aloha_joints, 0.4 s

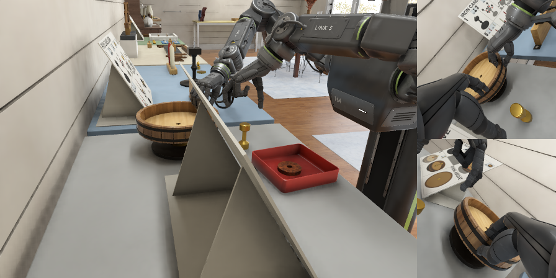R joints -52 143 44 111 36 -12 84, 569 -65 89, 29 26 -92, 69 61 39, 4, tips 13 31 104, 18 48 106, 5 47 105, -10 48 102, -23 55 92. L joints 118 38 -100 115 82 -65 57, 494 53 138, 1 0 -100, -91 42 -1, 71, tips 13 3 105, 20 -81 106, 5 -81 106, -8 -34 55, -18 -33 50. Torso joints 540. Base. Camera 758 753 366, -22 -89 -41, -97 23 1
[2.056, 0.672, -1.751, 2.007, 1.430, -1.127, 0.990, 0.88, 0.013, 0.003, 0.105, 0.020, -0.081, 0.106, 0.005, -0.081, 0.106, -0.008, -0.034, 0.055, -0.018, -0.033, 0.050, -0.906, 2.490, 0.759, 1.934, 0.621, -0.214, 1.471, 0.05, 0.013, 0.031, 0.104, 0.018, 0.048, 0.106, 0.005, 0.047, 0.105, -0.010, 0.048, 0.102, -0.023, 0.055, 0.092, 0.540, 0.000, 0.000, 0.000]

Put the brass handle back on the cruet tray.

[2.056, 0.672, -1.751, 2.009, 1.430, -1.127, 0.992, 0.88, 0.013, 0.003, 0.105, 0.020, -0.081, 0.106, 0.005, -0.081, 0.106, -0.008, -0.034, 0.055, -0.018, -0.033, 0.050, -0.955, 2.456, 0.806, 1.956, 0.573, -0.254, 1.471, 0.00, 0.018, 0.076, 0.068, 0.014, 0.013, 0.082, 0.004, 0.036, 0.099, -0.009, 0.039, 0.098, -0.023, 0.052, 0.091, 0.541, 0.000, 0.000, 0.000]
